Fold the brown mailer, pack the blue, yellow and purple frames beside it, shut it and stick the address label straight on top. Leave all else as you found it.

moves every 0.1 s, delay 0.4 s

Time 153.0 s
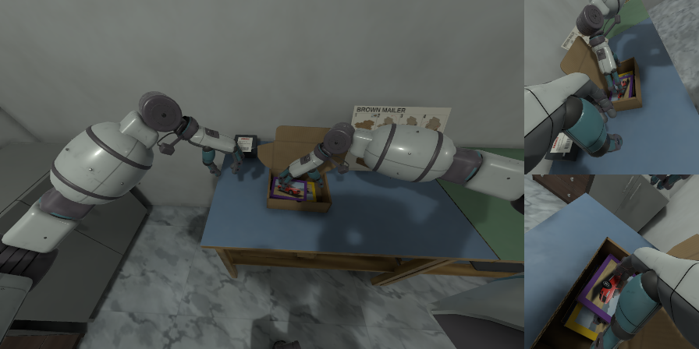C549 R542642360522597507403521509119t521482650i530634651m506633653e649570296 L469609351500600500405500467034t521469653i530415655m506415654e371598272 E487548

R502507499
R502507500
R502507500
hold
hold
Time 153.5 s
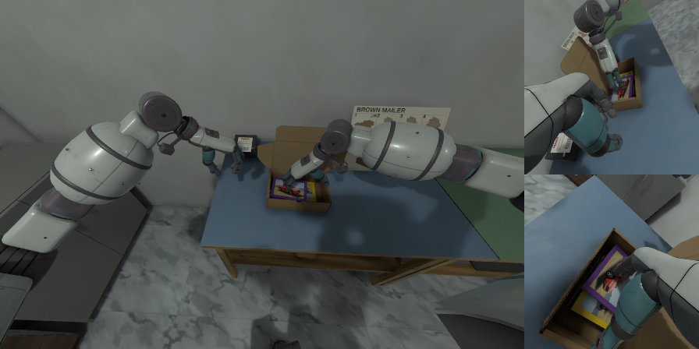C549 R546642360530595510405529509119t521482650i530634651m505635652e649570297 L469609351500600501405500467034t521469653i530415655m506415654e371598272 E487548

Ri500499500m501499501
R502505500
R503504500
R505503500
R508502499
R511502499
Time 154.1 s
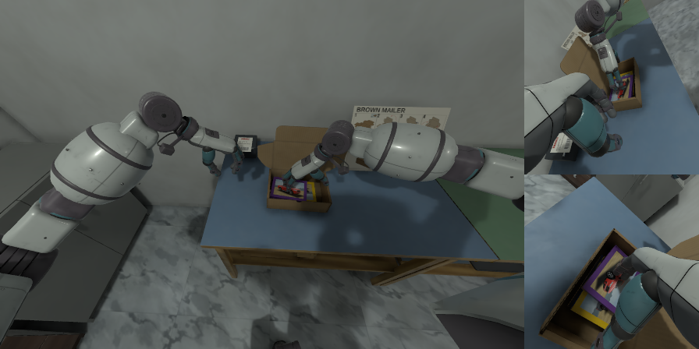C549 R546642360528595510404527509119t521482650i530634651m505634652e650570296 L469609351500600500405500467034t521469653i530415655m506415654e371598272 E487548

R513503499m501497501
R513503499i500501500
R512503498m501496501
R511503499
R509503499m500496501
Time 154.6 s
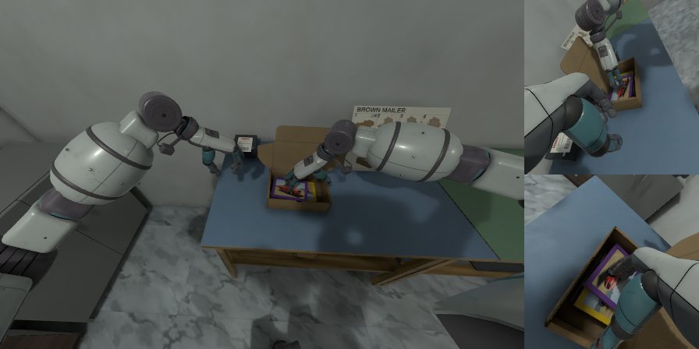C549 R549642360529595510405528509119t521482650i530633651m506636652e651568294 L469609351500600500405500467034t521469653i530415655m506415654e371598272 E487548

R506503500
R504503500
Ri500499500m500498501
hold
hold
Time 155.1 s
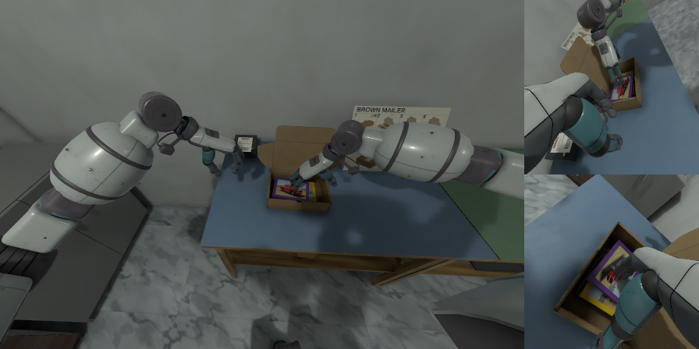C549 R554642359530595510405529509119t521482650i530634651m506634652e654567291 L469609351500600500405500467034t521469653i530415655m506415654e371598272 E487548

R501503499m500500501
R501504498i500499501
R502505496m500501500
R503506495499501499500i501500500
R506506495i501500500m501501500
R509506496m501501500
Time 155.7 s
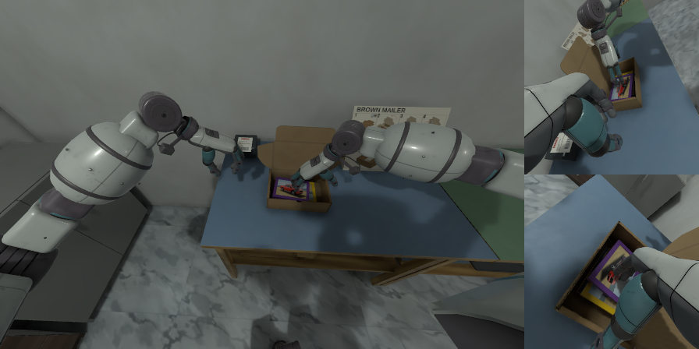C549 R554642359530595510405529509119t522482650i530634651m506633653e654566291 L469609351500600500405500467034t521469653i530415655m506415654e371598272 E487548

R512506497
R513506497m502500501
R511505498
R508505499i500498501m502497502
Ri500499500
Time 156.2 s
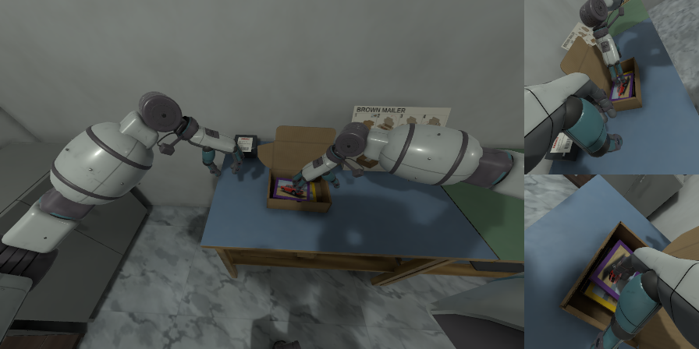C549 R557642358528595509404527510119t522482650i530635651m505636652e656565288 L469609351500600500405500467034t521469653i530415655m506415654e372598272 E487548

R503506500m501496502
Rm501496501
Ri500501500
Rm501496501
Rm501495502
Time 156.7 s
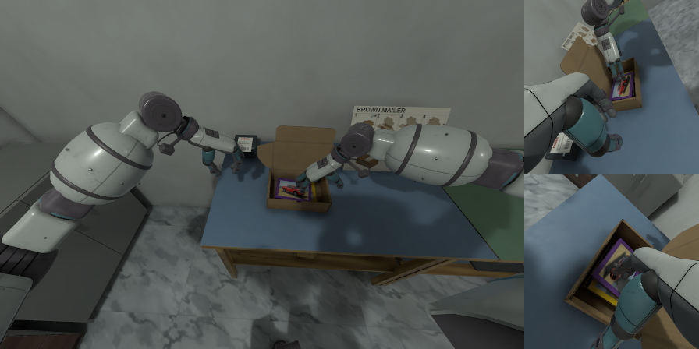C549 R559642357528596510404527510119t521482649i530633652m506636652e658563286 L469609351500600500405500467034t521469653i530415655m506415654e371598272 E487548

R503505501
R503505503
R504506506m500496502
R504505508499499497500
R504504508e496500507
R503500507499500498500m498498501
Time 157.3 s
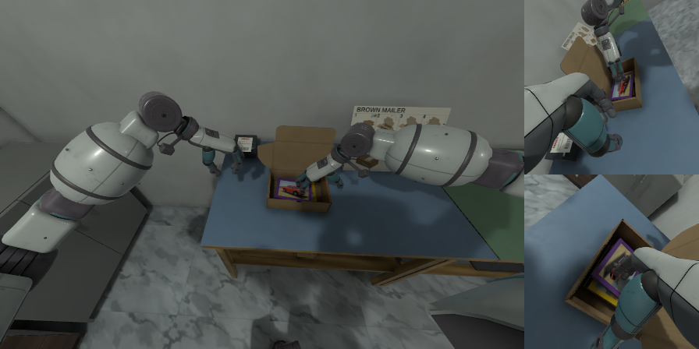C549 R559642358528596509404527510119t521482650i530634652m507635652e657564287 L469609351500600500405500467034t521469653i530415655m506415654e372598272 E487548

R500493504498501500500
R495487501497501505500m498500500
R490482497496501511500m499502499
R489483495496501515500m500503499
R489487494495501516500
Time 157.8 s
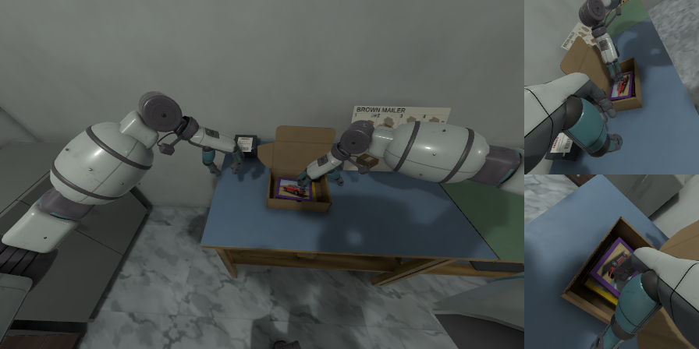C549 R561641360528596509404527509119t522482650i530634652m506631654e657563288 L469609351500600500405500467034t521469653i530415655m506415654e371598272 E487548

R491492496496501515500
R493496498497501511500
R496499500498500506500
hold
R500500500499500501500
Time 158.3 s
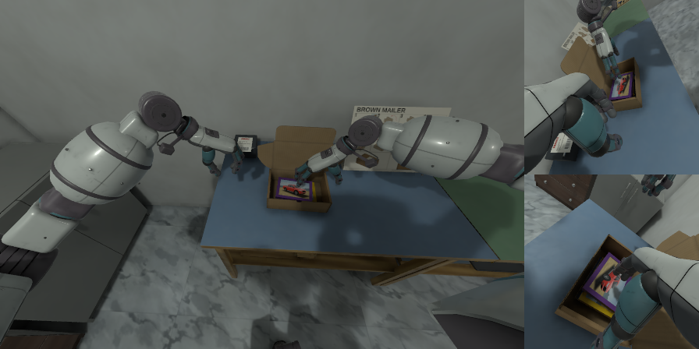C549 R555634358507600502401507509119t522482649i530634652m506634653e659561284 L469609351500600501405500467034t521469653i530415655m506415654e371598272 E487548

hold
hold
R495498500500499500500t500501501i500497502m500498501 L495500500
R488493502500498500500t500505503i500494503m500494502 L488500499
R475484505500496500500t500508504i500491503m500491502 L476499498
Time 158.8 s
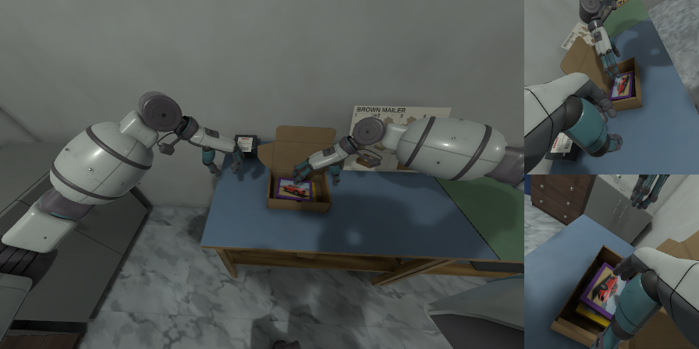C549 R553633358499600499400499509119t522482649i530634652m506634653e660561283 L469609351500600500405500467034t521469653i530415655m506415654e371598272 E487548

R465477508500494499500t500510503i500489502m500490501 L467498498
R458473510500493499500t500511501i500490500m500489500e476510534 L459497498500501500500
R455471511500493499500t500511501i500495499m500489500e473507537 L456498498
R454470511500493500500t500510500i500498498m500489500 L455497498499501500500
R455470511500493500500i500497499m500489500 L456498497
